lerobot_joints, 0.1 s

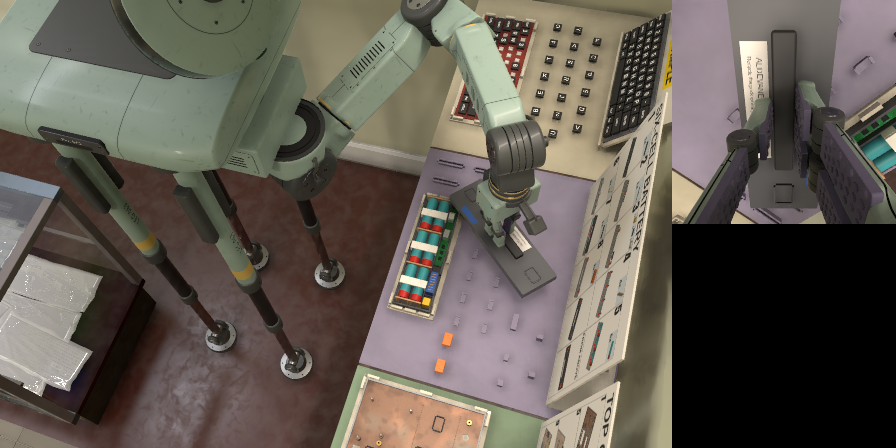R joints -60 114 68 114 59 98 -18, 613 -30 897, 1 0 -100, -69 -73 -1, 15. Torso joints 496. Camera 655 -615 1991, -26 41 -87, 94 32 -12
{"j1.pos": -60.1, "j2.pos": 113.8, "j3.pos": 67.9, "j4.pos": 114.5, "j5.pos": 59.3, "j6.pos": 98.4, "j7.pos": -17.8, "grip.pos": 13, "t1.pos": 495.8}

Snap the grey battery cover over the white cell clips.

{"j1.pos": -61.4, "j2.pos": 114.4, "j3.pos": 65.5, "j4.pos": 118.9, "j5.pos": 56.7, "j6.pos": 97.7, "j7.pos": -44.5, "grip.pos": 7, "t1.pos": 495.6}
